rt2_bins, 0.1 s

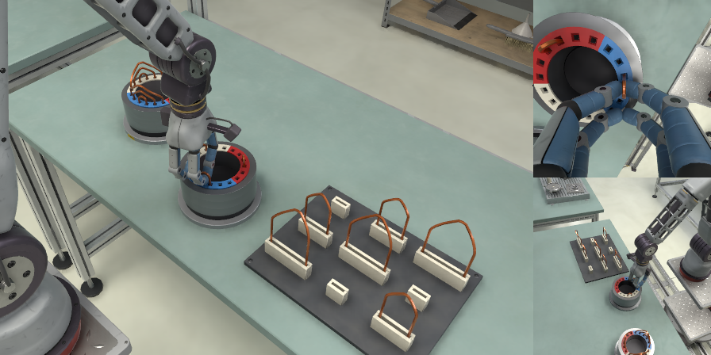R 658 11 957, 0 1 -100, -93 -36 0, 0, tips 18 -6 145, 18 7 144, -18 6 144, -18 -6 144. Base. Camera 217 -539 1636, 54 46 -71, 66 -75 1

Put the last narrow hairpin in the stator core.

0 128 128 128 128 128 128 218 128 126 128 128 130 128 128 130 128 128 126 128 128 128 128
